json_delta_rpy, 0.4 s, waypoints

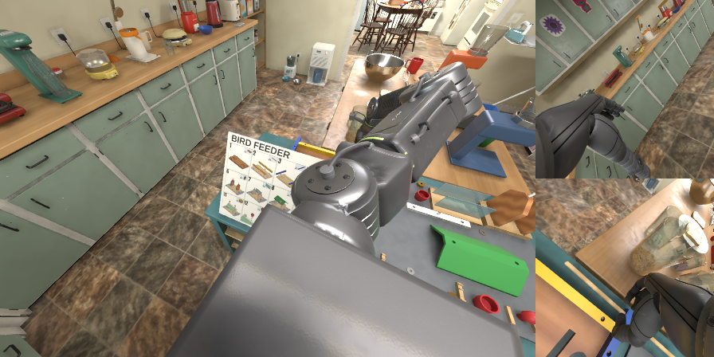R 53 -755 72, -3 42 -91, 8 -90 -42, 9, tips 14 24 91, 15 55 92, 6 36 62, -8 34 55, -18 33 50. L 532 171 236, 25 -6 -97, -93 25 -26, 81, tips 13 10 103, 18 -89 104, 3 -90 105, -11 -90 102, -24 -88 86. Base. Head -60 52. Camera 89 -67 601, 31 -53 -79, -87 -50 0

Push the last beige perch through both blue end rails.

{"right": {"position": {"x": 23.3, "y": -2.7, "z": -35.9}, "rotation": {"roll": 1.9, "pitch": 0.8, "yaw": 0.3}, "thumb": {"thumb_x": 0.4, "thumb_y": -0.4, "thumb_z": 0.0}, "middle": {"middle_x": 0.0, "middle_y": 0.0, "middle_z": 0.1}, "ring": {"ring_x": 0.0, "ring_y": 0.0, "ring_z": 0.1}, "little": {"little_x": -0.3, "little_y": 0.5, "little_z": -0.6}}, "left": {"position": {"x": -0.2, "y": 0.1, "z": 0.0}, "rotation": {"roll": 0.0, "pitch": -0.1, "yaw": 0.0}}, "base": {"forward": 0.2, "left": 0.0, "turn_left": 0.0}, "head": {"pan": 0.1, "tilt": 0.0}}
